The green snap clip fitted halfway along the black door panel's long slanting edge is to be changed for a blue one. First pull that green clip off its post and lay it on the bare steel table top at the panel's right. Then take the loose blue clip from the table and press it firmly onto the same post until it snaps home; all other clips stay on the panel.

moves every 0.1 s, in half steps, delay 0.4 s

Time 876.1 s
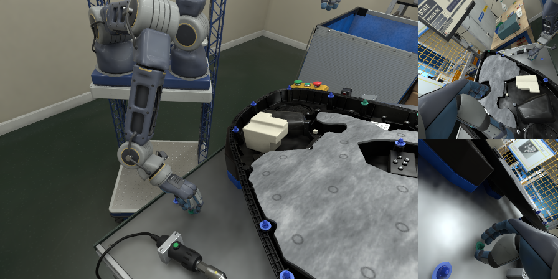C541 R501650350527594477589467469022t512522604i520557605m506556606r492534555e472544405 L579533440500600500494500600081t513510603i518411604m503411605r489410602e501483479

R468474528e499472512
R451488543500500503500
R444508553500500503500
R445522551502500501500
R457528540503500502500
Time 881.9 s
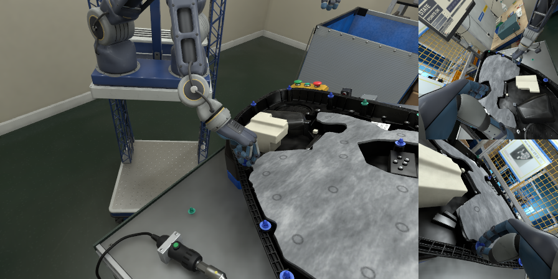C541 R534611361524595478588469463005t513530604i520546605m506548606r492535549e478516431 L579533440500600500494500600081t513510603i518411604m503411605r489410602e501483479

R497508500
R500506500
R503506500
R502506501
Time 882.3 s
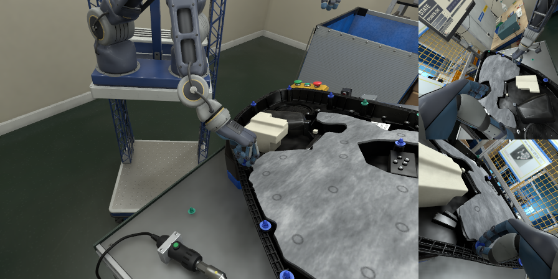C541 R533611361524595478588469463005t513530604i520546605m506548606r492535549e478516431 L579533440500600500494500600081t513510603i518411604m503411605r489410602e501483479

R502508501
R502512501t500507498
hold
Rt500508497i499497499r500501499
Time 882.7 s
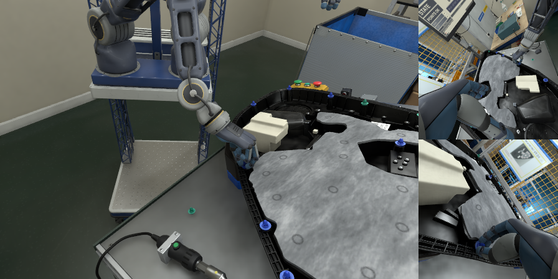C541 R533613361524595478588469463005t513529604i520546605m506548606r492535549e478517430 L579533440500600500494500600081t513510603i518411604m503411605r489410602e501483479

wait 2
R499506502
R498500503
R496498505
R496494505
Rm499495498r500500499
Rt500507498
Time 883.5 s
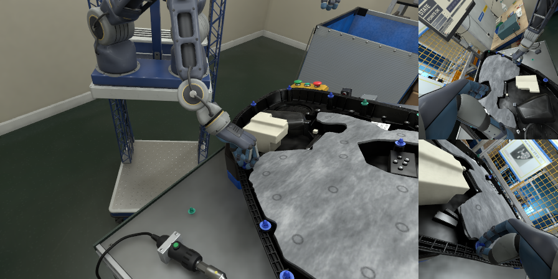C541 R534613361525594478588469463005t513529604i520546605m506547605r492536548e478518430 L579533440500600500494500600081t513510603i518411604m503411605r489410602e501483479

hold
hold
R499498502
hold
hold
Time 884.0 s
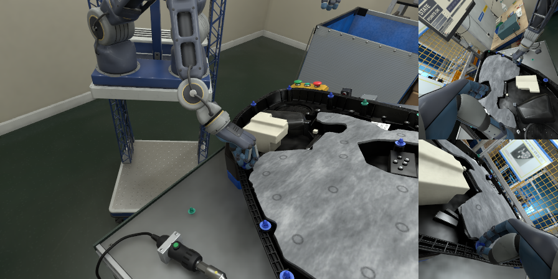C541 R533613361524595478588469463005t513530604i520547605m505548606r492536547e478517430 L579533440500600500494500600081t513510603i518411604m503411605r489410602e501483479

hold
Rt501506499i499497499
R498496503t500501500i500501500m500500499r500499503
Rt500495500i500507500m500506499r500498506
Rt500492500i501510500m500509499r500499506
Rt500492500i500509500r500499505
Ri500505500
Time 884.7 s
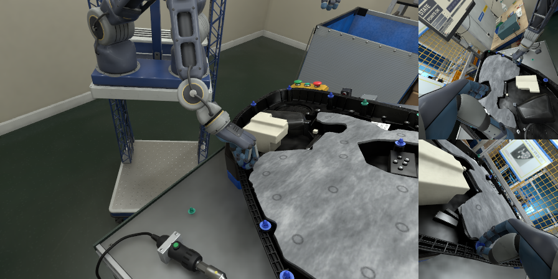C541 R533613361524595478588469463005t513530604i520547605m505548606r492536547e478517430 L579533440500600500494500600081t513510603i518411604m503411605r489410602e501483479

hold
hold
hold
hold
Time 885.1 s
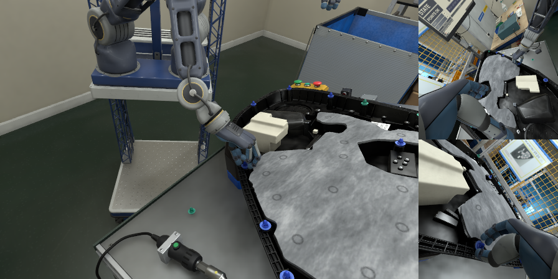C541 R533613361524595478588469463020t513523604i520555605m505556605r492534554e478517430 L579533440500600500494500600081t513510603i518411604m503411605r489410602e501483479

R498494503t500494500i500506500m500506500
R496486505
R491474508
R481458515
R464444523
R447440532
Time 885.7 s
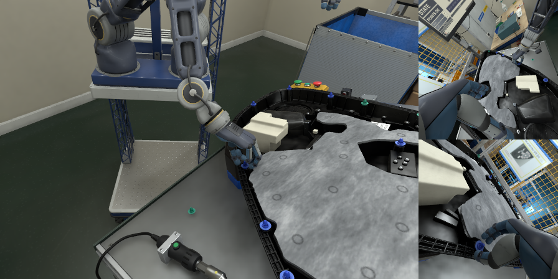C541 R533612361524595478588469463026t513520604i520558605m505559605r492534555e478517430 L579533440500600500494500600081t513510603i518411604m503411605r489410602e501483479

R437444535
R441456533
R456472524
R477486513
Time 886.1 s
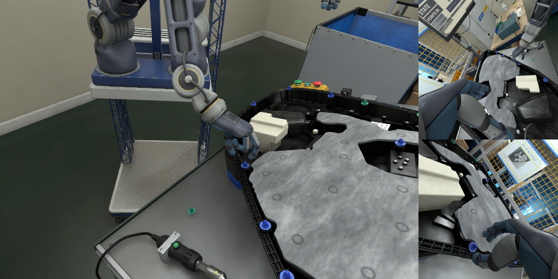C541 R529605364524595478588469463035t513516604i520563605m505563605r492534555e473510433 L579533440500600500494500600081t513510603i518411604m503411605r489410602e501483479

hold
hold
hold
hold
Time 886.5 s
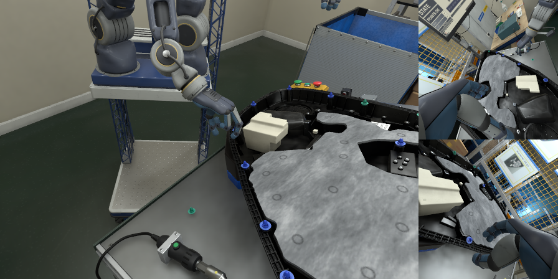C541 R518595370524595478588469463035t513516604i520563605m505563605r492534555e463500439 L579533440500600500494500600081t513510603i518411604m503411605r489410602e501483479

hold
hold
hold
hold
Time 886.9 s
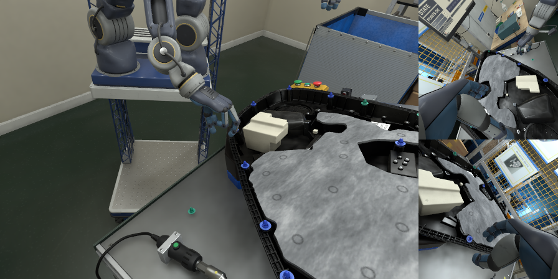C541 R517595370524595478588469463035t513516604i520563605m505563605r492534555e463500440 L579533440500600500494500600081t513510603i518411604m503411605r489410602e501483479

hold
hold
hold
hold
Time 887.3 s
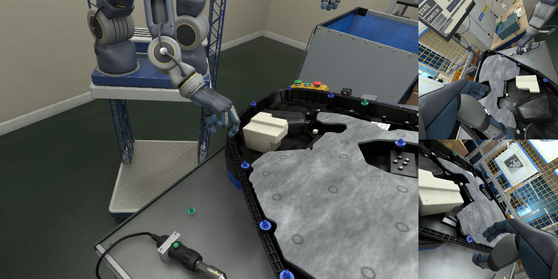C541 R517595370524595478588469463035t513516604i520563605m505563605r492534555e463500440 L579533440500600500494500600081t513510603i518411604m503411605r489410602e501483479

done
